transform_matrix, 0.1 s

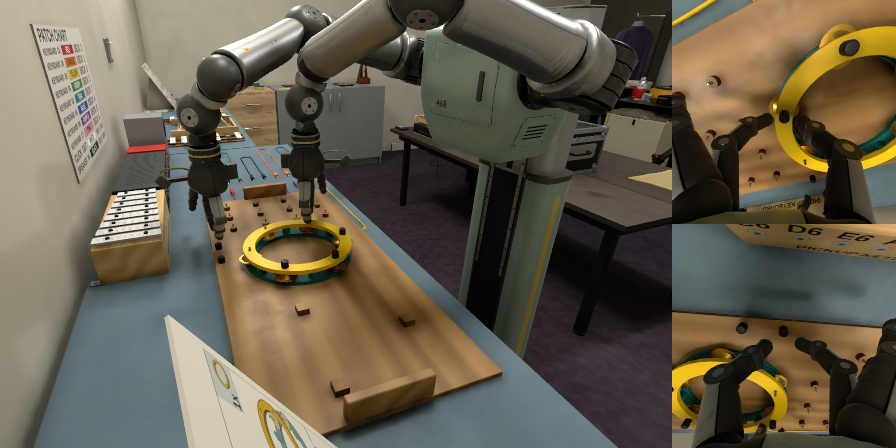R 676 -85 880, 0 -3 -100, 8 -100 3, 25, tips 0 -23 144, 23 103 129, 0 20 146, -23 101 131. L 476 -63 887, -1 0 -100, 50 86 -1, 25, tips 0 23 146, 23 -102 129, 0 -20 147, -23 -102 129. Base. Camera 769 685 1239, -39 -81 -43, -90 44 0
right matrix: 0.996 0.084 -0.001 0.676 0.084 -0.996 -0.027 -0.085 -0.004 0.027 -1.000 0.880; gripper: 0.025; thumb: 0.000 -0.023 0.144; index: 0.023 0.103 0.129; middle: 0.000 0.020 0.146; ring: -0.023 0.101 0.131
left matrix: -0.864 0.503 -0.007 0.476 0.503 0.864 -0.003 -0.063 0.004 -0.006 -1.000 0.887; gripper: 0.025; thumb: 0.000 0.023 0.146; index: 0.023 -0.102 0.129; middle: 0.000 -0.020 0.147; ring: -0.023 -0.102 0.129
base: 0.000 0.000 0.000

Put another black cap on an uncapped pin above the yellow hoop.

right matrix: 0.996 0.085 -0.001 0.676 0.084 -0.996 -0.028 -0.085 -0.004 0.028 -1.000 0.880; thumb: 0.000 -0.022 0.145; middle: 0.000 0.021 0.146; ring: -0.023 0.103 0.128
left matrix: -0.864 0.503 -0.007 0.476 0.503 0.864 -0.002 -0.062 0.005 -0.006 -1.000 0.897; gripper: 0.026; thumb: 0.000 0.023 0.145; index: 0.023 -0.102 0.130; middle: 0.000 -0.021 0.147; ring: -0.023 -0.102 0.130
